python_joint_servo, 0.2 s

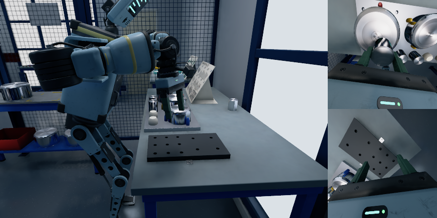R joints 104 91 -76 123 85 -92 66, 374 -470 188, 15 -10 -98, -57 -82 0, 80. L joints 139 46 -111 126 -73 80 -112, 377 189 208, 0 1 -100, -11 -99 -1, 55. Torso joints 461. Base. Camera 313 -1042 406, 3 94 -34, 100 -4 -1
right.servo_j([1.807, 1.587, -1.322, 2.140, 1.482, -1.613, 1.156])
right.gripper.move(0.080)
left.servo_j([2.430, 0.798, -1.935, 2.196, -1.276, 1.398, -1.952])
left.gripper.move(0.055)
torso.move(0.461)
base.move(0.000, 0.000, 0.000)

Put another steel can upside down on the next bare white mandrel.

left.servo_j([2.405, 0.656, -1.875, 2.190, -1.243, 1.366, -1.929])
left.gripper.move(0.048)
